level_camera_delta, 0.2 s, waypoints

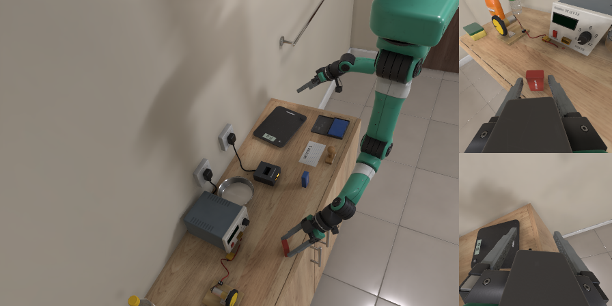R 153 1182 1340, -68 69 27, 66 42 62, 80. L -7 1225 581, -79 58 -21, -25 0 97, 53. Base. Camera 2075, -13 76 64, 98 17 0

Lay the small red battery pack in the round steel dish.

R500500500500500500500 L500500500500500500466 B500500500
